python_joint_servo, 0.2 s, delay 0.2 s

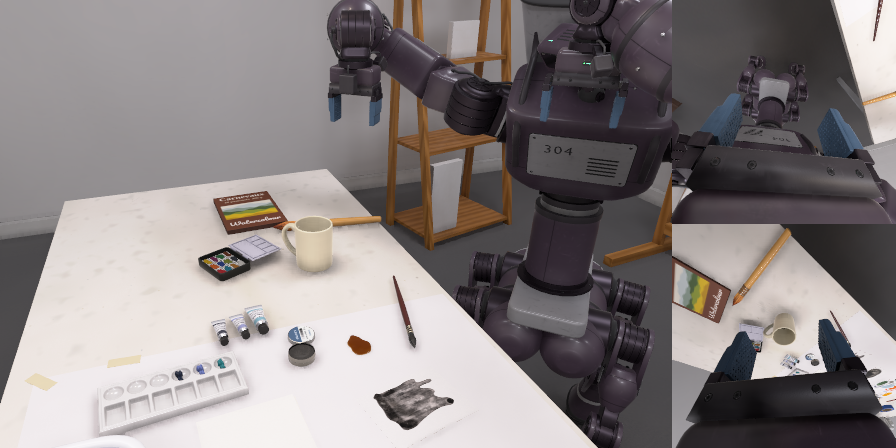R joints 111 144 -61 137 123 -93 22, 403 -441 287, -1 0 -100, -3 100 0, 77. L joints 126 37 -42 121 -64 115 -60, 459 -11 345, 0 0 -100, 0 -100 0, 94. Torso joints 99. Camera 1401 4 562, -81 -40 -43, -44 90 -1
right.servo_j([1.933, 2.505, -1.069, 2.388, 2.140, -1.632, 0.389])
right.gripper.move(0.077)
left.servo_j([2.207, 0.648, -0.733, 2.115, -1.108, 2.010, -1.045])
left.gripper.move(0.094)
torso.move(0.099)

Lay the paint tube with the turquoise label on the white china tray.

right.servo_j([1.849, 2.247, -1.122, 2.269, 1.994, -1.572, 0.323])
right.gripper.move(0.037)
left.servo_j([2.210, 0.648, -0.732, 2.114, -1.107, 2.011, -1.043])
